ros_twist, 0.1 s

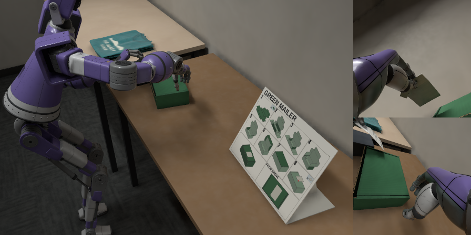R 544 -154 925, 3 13 -99, 61 78 12, 47, tips 15 17 125, 21 81 126, 4 77 125, -12 78 122. L 428 113 952, 95 4 -31, -31 -1 -95, 0, tips 15 -42 124, 21 -53 125, 5 -54 125, -12 -50 121. Base. Camera 137 -1655 1818, 20 80 -57, 96 -29 -7

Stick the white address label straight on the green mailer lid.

right_twist: {linear: {x: 0.005, y: 0.030, z: -0.007}, angular: {x: 0.01, y: 0.08, z: -0.18}}
right_gripper: {position: 0.030}
right_thumb: {thumb_x: 0.000, thumb_y: 0.031, thumb_z: 0.000}
right_index: {index_x: 0.000, index_y: -0.045, index_z: 0.000}
right_middle: {middle_x: 0.000, middle_y: -0.038, middle_z: 0.000}
right_ring: {ring_x: 0.000, ring_y: -0.038, ring_z: 0.000}
left_twist: {linear: {x: 0.062, y: -0.129, z: -0.017}, angular: {x: 0.01, y: -0.01, z: -0.09}}
left_gripper: {position: 0.001}
left_thumb: {thumb_x: 0.000, thumb_y: 0.000, thumb_z: 0.000}
left_index: {index_x: 0.000, index_y: 0.000, index_z: 0.000}
left_middle: {middle_x: 0.000, middle_y: 0.000, middle_z: 0.000}
left_ring: {ring_x: 0.000, ring_y: 0.000, ring_z: 0.000}
cmd_vel: {linear: {x: 0.000, y: 0.000}, angular: {z: 0.00}}
